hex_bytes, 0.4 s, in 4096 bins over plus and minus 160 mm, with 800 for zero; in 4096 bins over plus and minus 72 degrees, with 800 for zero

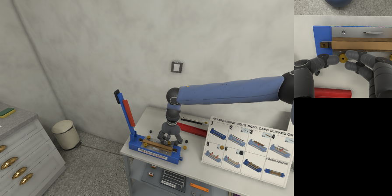R 142 685 526, 1 100 0, -92 1 38, 12, tips 0 -20 158, 15 15 160, -15 15 160. Camera 768, 0 54 84, 100 0 0

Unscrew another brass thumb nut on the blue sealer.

80C8067FE7F67FD350FFF800800800800800800800800800
